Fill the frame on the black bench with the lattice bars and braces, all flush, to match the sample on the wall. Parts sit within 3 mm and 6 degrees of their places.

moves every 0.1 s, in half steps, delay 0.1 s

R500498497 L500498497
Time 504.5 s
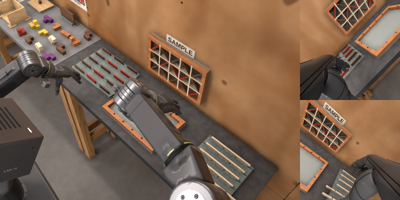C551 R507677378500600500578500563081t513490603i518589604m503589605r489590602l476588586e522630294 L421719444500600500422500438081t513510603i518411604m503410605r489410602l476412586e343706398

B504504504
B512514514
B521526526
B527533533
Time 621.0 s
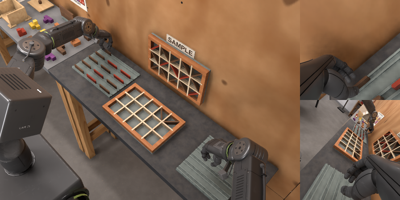C551 R550717363500600500443500582014t513526604i520553605m505553605r491533555l483533550e540671276 L449740526500600500430500428016t513475605i520446606m505446606r492466555l482467550e395680447

L496526501
L496520498
L499510499
hold
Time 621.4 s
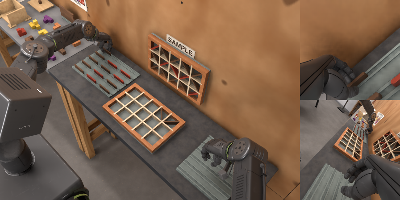C551 R550717363500600500443500582014t513526604i520553605m505553605r491533555l483533550e540671276 L448744527500600500430500428016t513475605i520446606m505446606r492466555l482467550e397683447

hold
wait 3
L499498496
L499496493
hold
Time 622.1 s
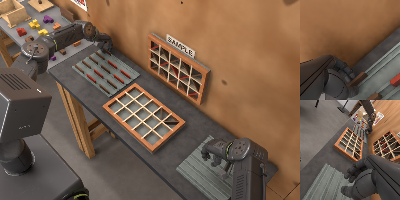C551 R550717363500600500443500582014t513526604i520553605m505553605r491533555l483533550e540671276 L448744527500600500430500428016t513475605i520446606m505446606r492466555l482467550e397683447

hold
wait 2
L500498497t500496500i500506500m500505500
Lt500495500i500507500m500506500
Lt500495500i500507499m500506499
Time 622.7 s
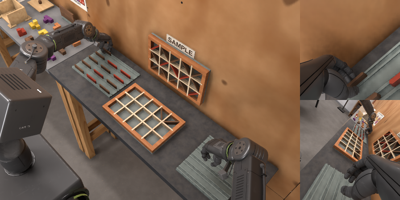C551 R550717363500600500443500582014t513526604i520553605m505553605r491533555l483533550e540671276 L448744526500600500430500428014t513474605i520447606m505447606r492466555l482467550e397683447

Lt500495500i500508499m500506499
Lt500495500m500506500
Lt500499500i499502500m500501500
Lt501493497i498503498m500501498
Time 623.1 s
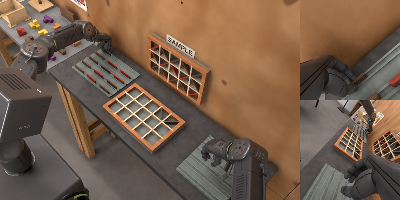C551 R550717363500600500443500582014t513526604i520553605m505553605r491533555l483533550e540671276 L449744527500600500430500428003t513470605i521455606m505454606r492466555l482467550e397683447

Lt501488495i498505497m500503497r500500498l500500498
Lt502485494i498507497m500506497
Lr500500497l501500498
Lt501488496i498508497l501500498
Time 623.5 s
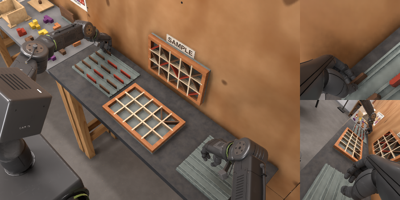C551 R550717363500600500443500582014t513526604i520553605m505553605r491533555l483533550e540671276 L449744526500600500430500428002t513468604i520454606m505454605r492466554l482467548e397683447

L497498497r500500498
Lm499506497r500500498l500500498
hold
L499490496r500500498l500500498
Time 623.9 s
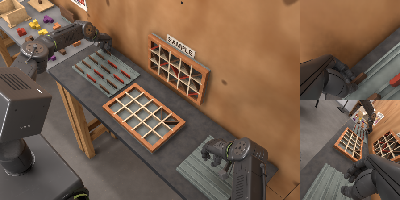C551 R550717363500600500443500582014t513526604i520553605m505553605r491533555l483533550e540671276 L449744527500600500430500428002t513468604i520454606m505454605r492467552l483467546e397683447

L497476497
L503456489501496499500r500500498l500499498e483462505
L517440468501492499500e464440505
L534438440501484499500
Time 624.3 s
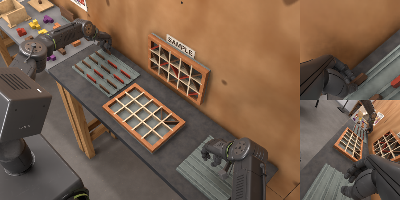C551 R550717363500600500443500582014t513526604i520553605m505553605r491533555l483533550e540671276 L449740526500600500431500428002t512468604i520455605m505454605r492467549l482466544e394678448

L552454408500478497500r500499499l500499499
L563474387500472497500e465446497
L569488376499470496500e483460496
L572494374500468494500e501478499
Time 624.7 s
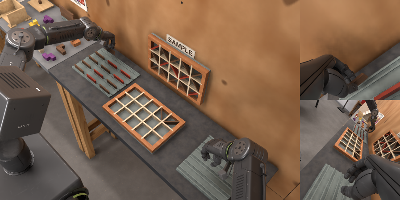C551 R550717363500600500443500582014t513526604i520553605m505553605r491533555l483533550e540671276 L457733512501600501441502420002t512468604i520455605m505454605r492466548l482465543e387667447

L574494372500468494500r500499499e516488499
L575496371502468496500e533496500
L575496374502468496500e548496500
L575496377502468496500e567498499
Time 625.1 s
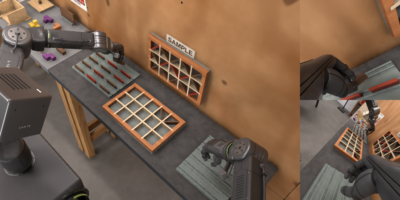C551 R550717363500600500443500582014t513526604i520553605m505553605r491533555l483533550e540671276 L470732492503600502456504410002t512468604i520455605m505454605r492465547l482465543e390666447

L575498377500468497500i499507497r499499500e580496496
L576498375499468496500e595488490
L576498375500468497500e603484483
L576498375502468496500e616482474
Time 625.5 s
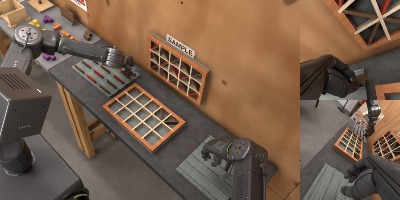C551 R550717363500600500443500582014t513526604i520553605m505553605r491533555l483533550e540671276 L482732473505600504473505404001t512469604i520455605m505454605r491464547l482465543e403664446

L576498375502470496500e625468460
L576502378502470496500e636456442
L574506382500470497500e642448424
L567512395500472497500e632456417
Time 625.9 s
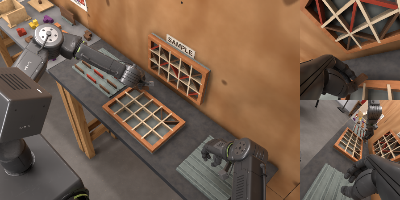C551 R550717363500600500443500582014t513526604i520553605m505553605r491533555l483533550e540671276 L495733453507600506490506401001t512469604i520455605m505454605r491464547l482465543e424658439

L553520418500478497500e606476427
L534524445501486499500e572498449
L517518471e540508472
L505510488
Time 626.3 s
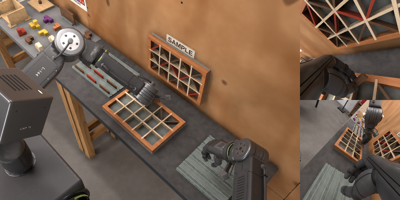C551 R550717363500600500443500582014t513526604i520553605m505553605r491533555l483533550e540671276 L504735441507600507501507400001t512469604i520455605m505454605r491464547l482465543e437655430

hold
L497500500499500499500
hold
hold
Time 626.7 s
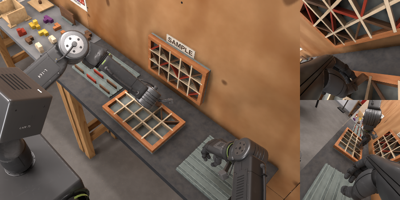C551 R550717363500600500443500582014t513526604i520553605m505553605r491533555l483533550e540671276 L505737439507600507503507400001t512469604i520455605m505454605r491464547l482465543e439655429

L496502501499498496500
L491508502498496491500
L491514502498498491500
L493516501499500496500
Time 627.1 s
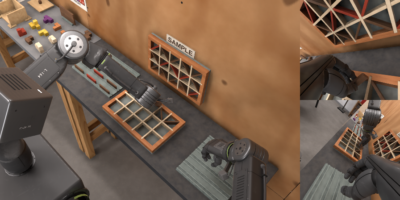C551 R550717363500600500443500582014t513526604i520553605m505553605r491533555l483533550e540671276 L505737439509599506504506400001t512469604i520455605m505454605r491464547l482465543e439656429

L493512501500502503500
L492508500501504507500
L490504498499504511500
L492502500501502513500
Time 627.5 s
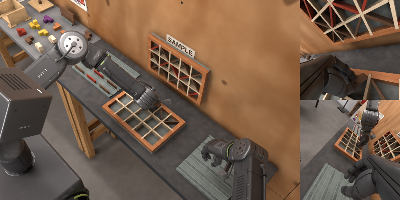C551 R550717363500600500443500582014t513526604i520553605m505553605r491533555l483533550e540671276 L504740439508599506503506400001t512469604i520455605m505454605r491464547l482465543e438657430

L493502501499498511500
L494502503500492508500
L496502504500488506500
L494500503501488504500
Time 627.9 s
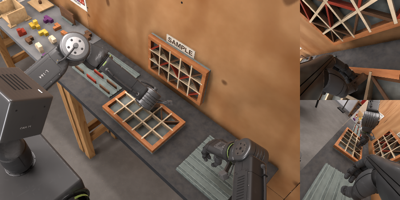C551 R550717363500600500443500582014t513526604i520553605m505553605r491533555l483533550e540671276 L503740439502600505504505400002t513469604i521455605m505454605r491464547l482465543e440658429

L496500501
L497500500501502501500
L499500499501508501500
L497500497500512500500
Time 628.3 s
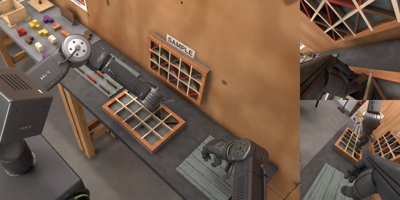C551 R550717363500600500443500582014t513526604i520553605m505553605r491533555l483533550e540671276 L503740440500600506507506400002t513469604i521455605m505454605r491464547l482465543e441658428

L499502499499508501500
L499504499499502501500
L499508501500496503500
L499514501
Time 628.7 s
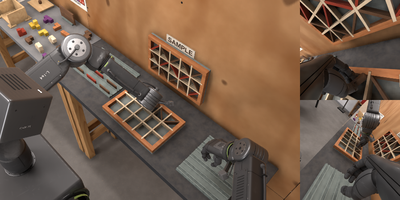C551 R550717363500600500443500582014t513526604i520553605m505553605r491533555l483533550e540671276 L504741439500600506503506400002t513469604i521455605m505454605r491464547l482465543e441659428

L499518501e512512492
L499518501
L497512500
L497508500
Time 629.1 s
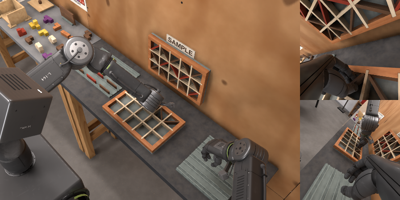C551 R550717363500600500443500582014t513526604i520553605m505553605r491533555l483533550e540671276 L504743440499600506504506400001t513469604i520455605m505455605r491464547l482465543e442660427

hold
hold
hold
L497500500
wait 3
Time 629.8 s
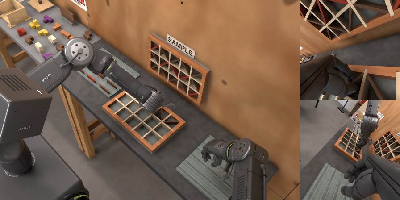C551 R550717363500600500443500582014t513526604i520553605m505553605r491533555l483533550e540671276 L504744439499600506504506400001t513469604i520455605m505455605r491464547l482465543e443660427

L497498500
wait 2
Lt500487495i498505498
Lt500489496m500504497
L496500501t500496499i500502500m500502499
L494502503t500501500i501500500m500499500
Lt500501500i501499500
Lt500502500i500498499m500498500
L496502501t500502500i500497500m500496501
